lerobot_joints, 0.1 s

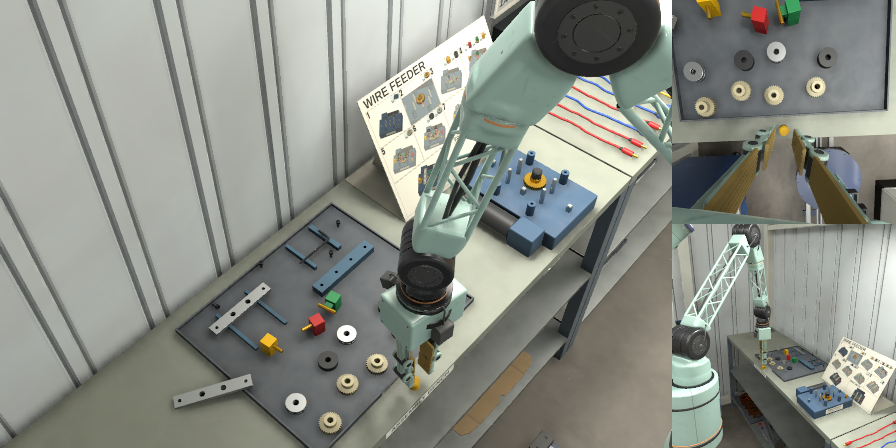R joints -33 41 127 -2 13 45, 539 322 848, 0 -1 -100, -18 -98 1, 34. Torso joints 146. Base. Camera 122 929 2099, 46 -46 -76, -73 -69 -3
{"j1.pos": -32.6, "j2.pos": 40.8, "j3.pos": 126.9, "j4.pos": -2.5, "j5.pos": 12.5, "j6.pos": 45.2, "grip.pos": 19, "t1.pos": 146.3, "forward.pos": 0.0, "left.pos": 0.0, "turn_left.pos": 0.0}

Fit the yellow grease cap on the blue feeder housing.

{"j1.pos": -32.2, "j2.pos": 41.1, "j3.pos": 127.1, "j4.pos": 0.7, "j5.pos": 11.7, "j6.pos": 41.6, "grip.pos": 19, "t1.pos": 146.4, "forward.pos": -0.1, "left.pos": 0.0, "turn_left.pos": 0.0}
